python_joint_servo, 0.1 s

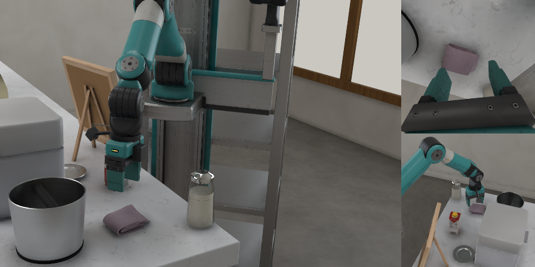R joints -3 44 93 1 40 -79, 747 -75 1019, 5 -1 -100, -99 14 -5, 69. Torso joints 784. Camera 1817 310 1524, -93 -18 -32, -21 98 5
arm.servo_j([-0.054, 0.775, 1.617, 0.017, 0.702, -1.383])
arm.gripper.move(0.069)
torso.move(0.784)

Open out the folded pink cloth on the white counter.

arm.servo_j([-0.073, 0.851, 1.681, 0.019, 0.546, -1.372])
arm.gripper.move(0.034)
